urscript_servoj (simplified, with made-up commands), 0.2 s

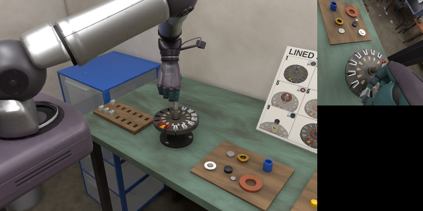R joints 24 73 57 78 119 -86 5, 558 27 115, 19 15 -97, -78 -58 -24, 6, tips 15 32 124, 16 59 125, 7 45 63, -10 43 56, -22 42 51. Torso joints 826. Base. Camera -128 -538 592, 64 60 -48, 66 -75 -6
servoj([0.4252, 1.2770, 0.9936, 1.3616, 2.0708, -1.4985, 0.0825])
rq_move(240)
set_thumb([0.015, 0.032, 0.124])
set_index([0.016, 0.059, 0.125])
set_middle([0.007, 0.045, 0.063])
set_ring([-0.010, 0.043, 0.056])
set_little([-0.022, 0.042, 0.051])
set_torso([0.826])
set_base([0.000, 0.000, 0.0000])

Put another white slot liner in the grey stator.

servoj([0.4204, 1.2866, 0.9887, 1.3539, 2.0665, -1.4940, 0.0817])
rq_move(255)
set_thumb([0.016, 0.045, 0.120])
set_index([0.018, 0.046, 0.121])
set_ring([-0.010, 0.044, 0.055])
